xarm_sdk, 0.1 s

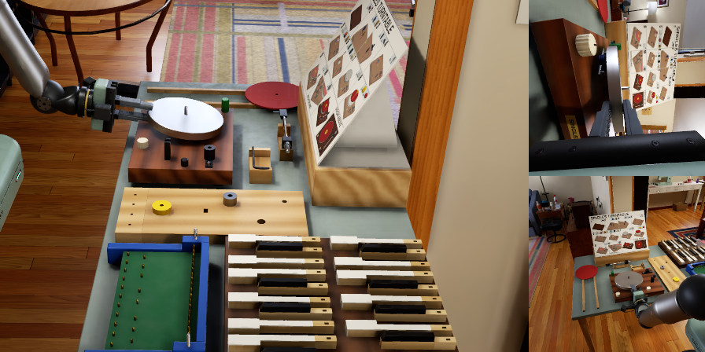R 373 380 847, 99 -1 -13, 13 1 99, 18. Base. Camera 542 -1275 1673, 5 86 -51, 100 -4 5
arm.set_servo_cartesian([372.9, 379.9, 846.6, 97.6, 0.6, 89.4])
arm.set_gripper_position(137)
base.move(0.0, 0.0, 0.0)

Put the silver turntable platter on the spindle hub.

arm.set_servo_cartesian([373.1, 379.9, 837.2, 96.9, 0.5, 89.3])
arm.set_gripper_position(2)
base.move(0.0, 0.1, 0.0)
